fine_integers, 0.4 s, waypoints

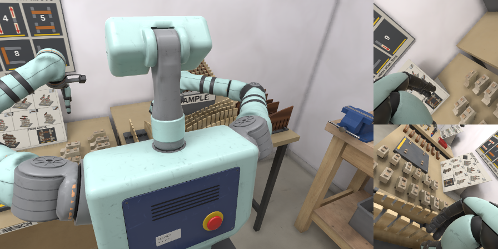R 558 -136 135, 0 5 -100, 44 90 5, 13, tips 13 26 105, 18 52 105, 3 52 106. L 537 202 263, 0 0 -100, -100 0 0, 81, tips 13 10 103, 18 -89 104, 3 -89 105. Base. Camera -317 132 658, 77 -36 -52, -40 -92 4
55838,-13558,13496,-7026,-30489,-775,1269,1254,2646,10483,1823,5156,10537,287,5194,10551,53664,20242,26279,22220,-22192,-29,8060,1266,1028,10332,1784,-8900,10427,347,-8949,10526,0,0,0

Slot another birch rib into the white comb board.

57232,-7163,11968,-3180,-31187,-649,1280,1259,2656,10483,1822,5081,10531,289,5120,10543,53657,20274,26280,22217,-22196,-2,8060,1266,1028,10332,1784,-8900,10427,347,-8949,10526,-3,0,0
